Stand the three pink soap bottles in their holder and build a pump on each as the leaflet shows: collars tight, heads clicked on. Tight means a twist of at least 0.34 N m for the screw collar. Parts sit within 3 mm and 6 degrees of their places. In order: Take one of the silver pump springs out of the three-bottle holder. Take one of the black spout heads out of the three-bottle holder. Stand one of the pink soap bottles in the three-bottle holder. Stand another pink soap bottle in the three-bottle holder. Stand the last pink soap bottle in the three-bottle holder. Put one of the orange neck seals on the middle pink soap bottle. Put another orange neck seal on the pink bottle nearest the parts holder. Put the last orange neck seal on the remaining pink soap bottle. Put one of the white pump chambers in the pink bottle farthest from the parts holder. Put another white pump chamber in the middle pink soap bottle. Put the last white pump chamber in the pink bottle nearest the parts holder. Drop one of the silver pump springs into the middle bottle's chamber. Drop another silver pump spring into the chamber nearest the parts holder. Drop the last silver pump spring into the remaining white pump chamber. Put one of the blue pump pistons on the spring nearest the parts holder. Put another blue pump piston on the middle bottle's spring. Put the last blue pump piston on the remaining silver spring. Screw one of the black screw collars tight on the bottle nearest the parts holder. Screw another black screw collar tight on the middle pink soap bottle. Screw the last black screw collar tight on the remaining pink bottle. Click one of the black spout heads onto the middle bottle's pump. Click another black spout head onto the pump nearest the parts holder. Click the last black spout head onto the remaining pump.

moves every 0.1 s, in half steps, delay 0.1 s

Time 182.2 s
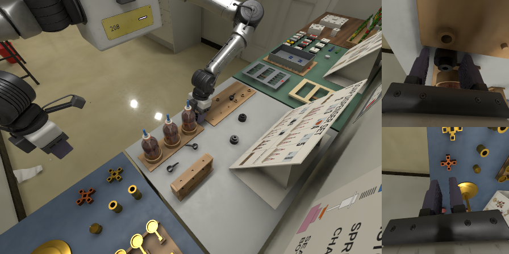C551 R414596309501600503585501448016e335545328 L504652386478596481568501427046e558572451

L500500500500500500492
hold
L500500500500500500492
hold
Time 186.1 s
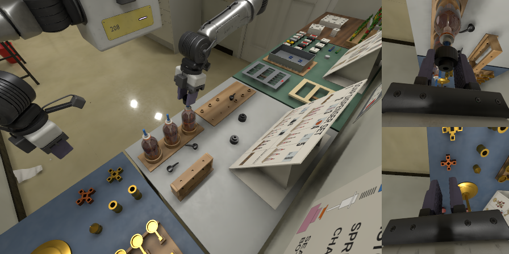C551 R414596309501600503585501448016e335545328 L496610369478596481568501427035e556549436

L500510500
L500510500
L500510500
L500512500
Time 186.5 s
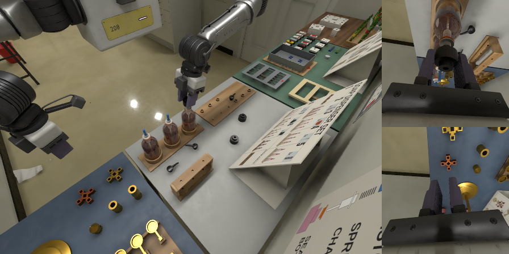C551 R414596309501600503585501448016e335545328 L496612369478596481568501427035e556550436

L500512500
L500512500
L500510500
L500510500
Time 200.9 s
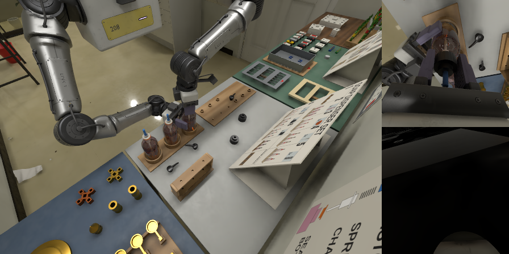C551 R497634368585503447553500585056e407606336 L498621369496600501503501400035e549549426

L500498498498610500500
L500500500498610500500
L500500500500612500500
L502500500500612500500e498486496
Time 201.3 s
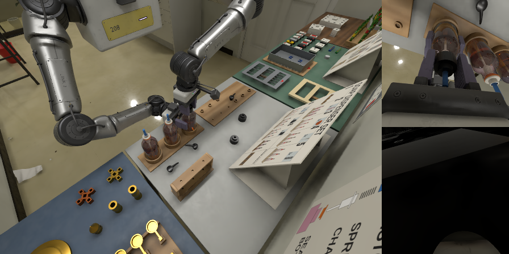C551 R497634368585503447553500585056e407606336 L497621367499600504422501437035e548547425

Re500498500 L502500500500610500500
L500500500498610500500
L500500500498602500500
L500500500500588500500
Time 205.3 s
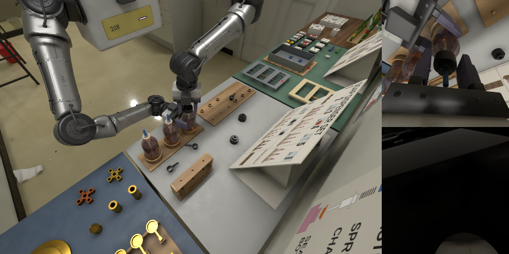C551 R497634368585503447553500585056e407606336 L496621371500600497598501520045e549553427

L500500500500396502500
L500500500500396500500e502510504
L500500500500396500500
L500500500500396500500e500508502
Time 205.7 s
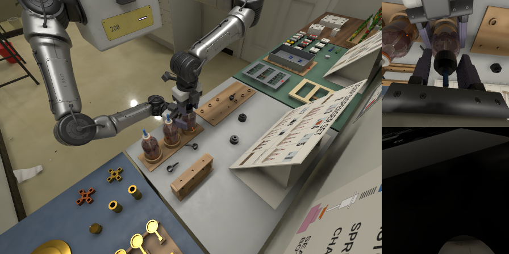C551 R497634368585503447553500585056e407606336 L494621371502600497564501577045e549555428

L502502500500396500500
L500500500500418500500
L500500500500458500500
hold
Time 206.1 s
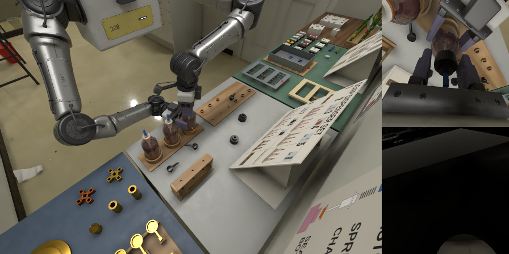C551 R497634368585503447553500585056e407606336 L493621370503600499505501600045e549558428

L500500500
L500500500500502500460
L500500500500502500460
L500500500500500500460
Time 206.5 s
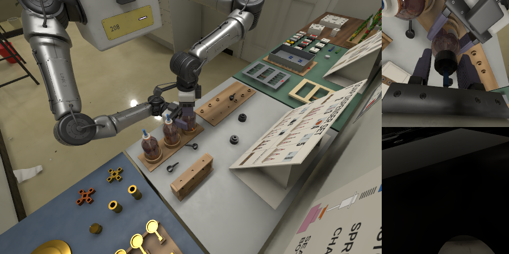C551 R497634368585503447553500585056e407606336 L493621369503600499504501600045e549557428

hold
hold
hold
hold
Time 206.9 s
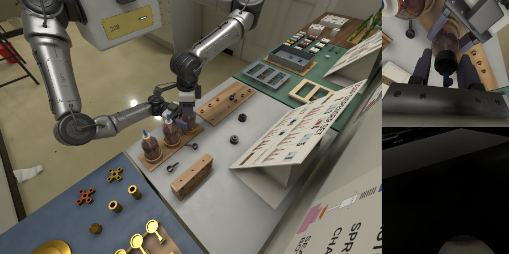C551 R497634368585503447553500585056e407606336 L493621369503600499503501600045e549558428

L500500500500500500460
L500500500500500500465
hold
hold
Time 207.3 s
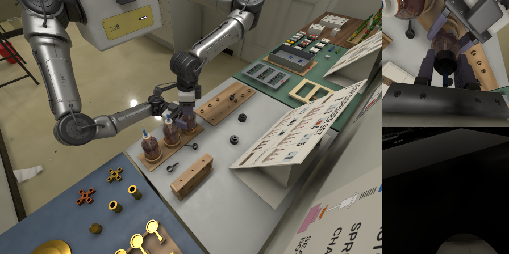C551 R497634368585503447553500585056e407606336 L493621370503600499503501600035e549557428

hold
hold
hold
hold
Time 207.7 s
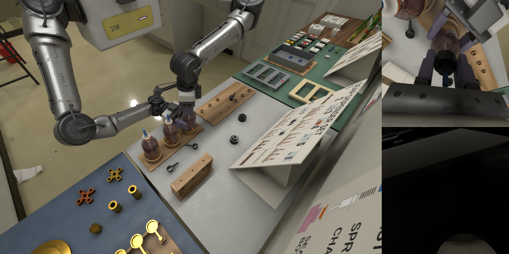C551 R497634368585503447553500585056e407606336 L493621370503600499503501600035e549557429

hold
L500502500
hold
hold
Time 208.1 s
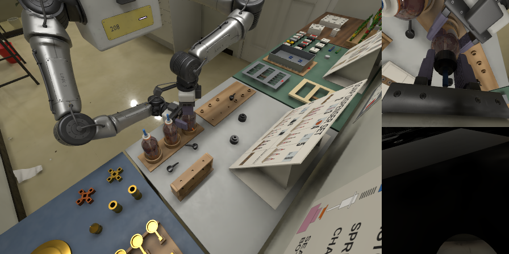C551 R497634368585503447553500585056e407606336 L493621370503600499503501600035e549558429

L498502500500546500500
L498502500500592500500e500484496
L498502500500610500500
L500502500500610500500
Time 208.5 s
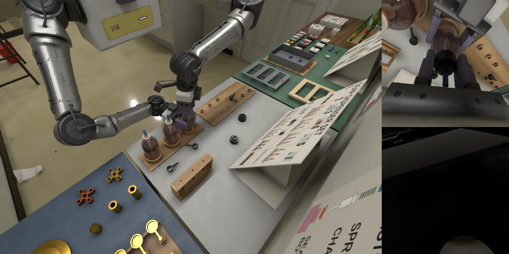C551 R497634368585503447553500585056e407606336 L494621371502600497553501585035e549555428

L500502500500612500500e500488498
L500502500500612500500
L500502500500610500500e498482494
L500502500500610500500
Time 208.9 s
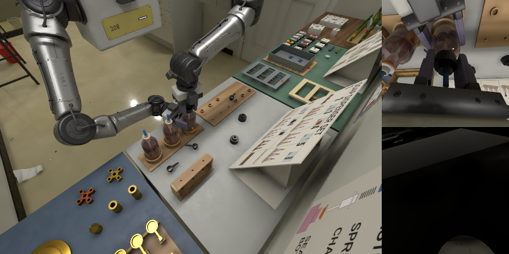C551 R497634368585503447553500585056e407606336 L495621371499600497596501529035e549552427

L500502502500612500500
L500502502500612500500
L500502502500612500500e496488494
L500502500500610500500
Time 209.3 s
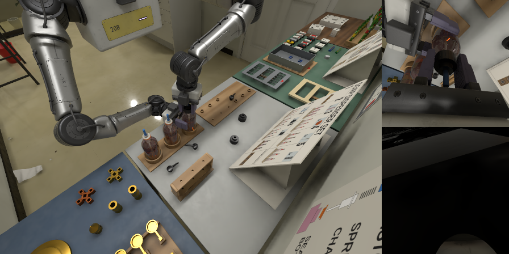C551 R497634368585503447553500585056e407606336 L497621371497600498586502449035e549550427

L500502500500610500500
L500502502500612498500e496490494
L502502502500612500500
L502502500500610500500
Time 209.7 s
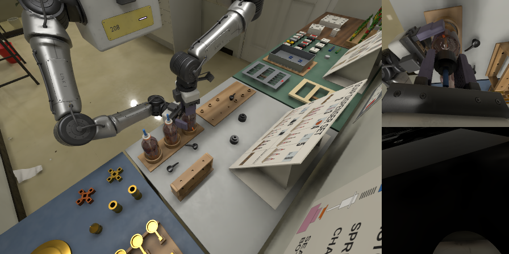C551 R497634368585503447553500585056e407607336 L498621369496600501512501401035e549548426

L502502500500610500500e498492498
L500502500500608498500
L502502500500584500500
L502502500500558500500
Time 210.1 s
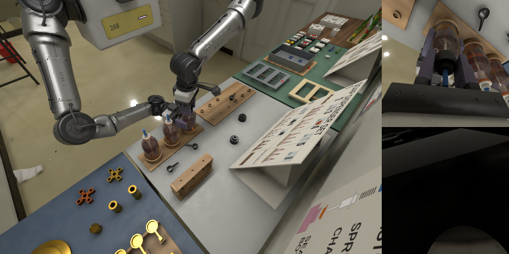C551 R497634368585503447553500585056e407605336 L497622368498600503442502419035e548547425

L502502500500544500500
L500502500500542500500e496492494
L500502500500542500500
L500502500498542500500
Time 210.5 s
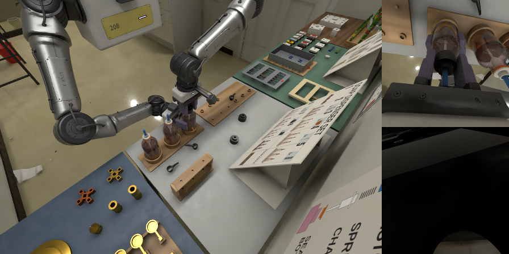C551 R497634368585503447553500585056e407607336 L497622367499600504421501439035e548546425

L500502500498542500500
L500502500500542500500
L500502498500542500500
L500502500500542500500
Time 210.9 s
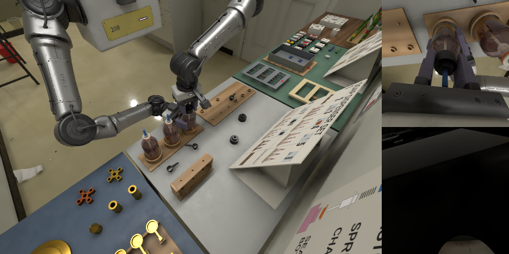C551 R497634368584503446554500584056e407607336 L496622367500600504406501465035e548545425

L500502500500532500500
L500502500500522500500
R500500500500500500500 L500500500500492500500
L498500500500486500500
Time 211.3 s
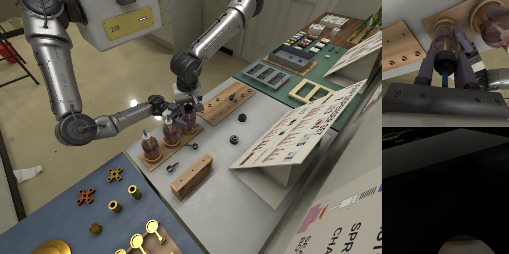C551 R497634368584503446554500584055e407607336 L496622367501600504401501483035e548546425

hold
L500500500
hold
L500500500500504500500
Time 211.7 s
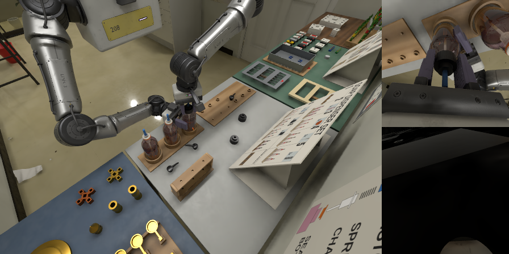C551 R497634368584503447553500585055e407607336 L496622367501600504402501478034e548546425

L498500500500516500500
L498500500500524500500
hold
L500500500
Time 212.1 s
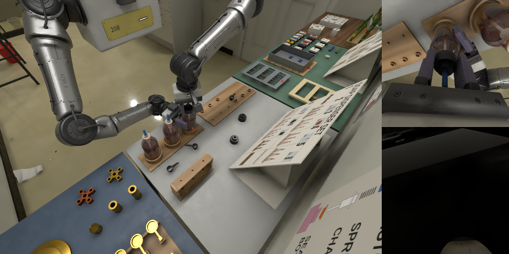C551 R497634368583503445555500583055e407607336 L495622367501600504401501488035e548546425

hold
hold
L500500500500510500500
L500500500500516500500
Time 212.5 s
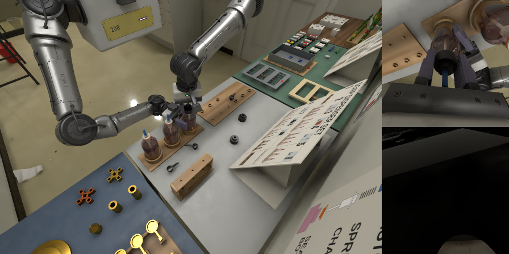C551 R497634368583503445555500583055e407607336 L495622367501600504401501490034e548546425

hold
L500500500500506500500
hold
hold
